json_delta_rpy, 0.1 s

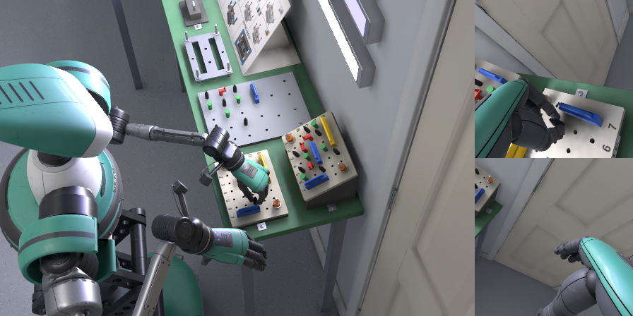R 350 -225 341, 0 0 -100, 100 0 0, 96, tips 15 -12 123, 21 106 124, 4 106 125, -13 107 122, -28 104 102. L 439 82 28, 4 -5 -100, -83 56 -6, 0, tips 15 -35 124, 16 -58 126, 7 -44 65, -10 -41 58, -22 -41 53. Base. Camera 336 -831 1652, 4 55 -84, 99 -14 -4

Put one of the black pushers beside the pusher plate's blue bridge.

{"left": {"rotation": {"roll": 0.0, "pitch": 0.0, "yaw": -0.3}, "grip": 0.00, "thumb": {"thumb_x": -0.5, "thumb_y": 3.0, "thumb_z": 0.5}, "index": {"index_x": -0.5, "index_y": -3.0, "index_z": 1.0}}}
